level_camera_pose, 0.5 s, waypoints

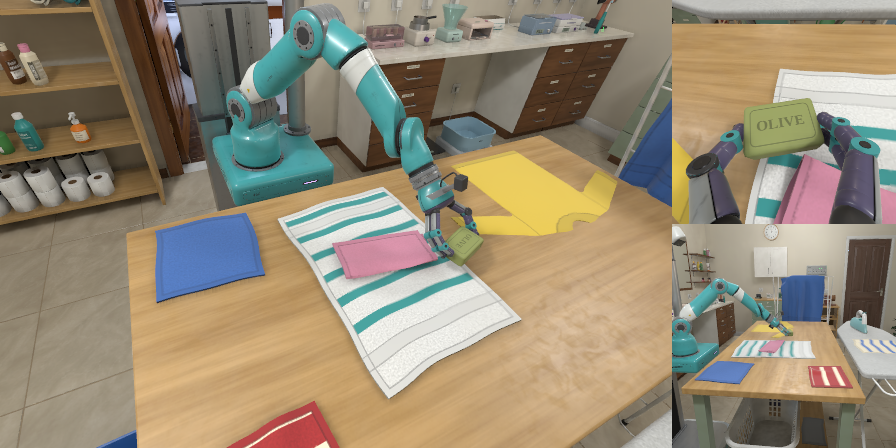R 261 463 481, 49 62 -60, -80 5 -60, 70, tips 0 -45 122, 10 39 123, -10 41 123. Camera 542, 3 67 75, 100 -5 0
R565616370549562440420505440070t500500500i500500500m500500500

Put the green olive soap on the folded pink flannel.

R542617376521562424403502474055t500519499i500485499m500485499
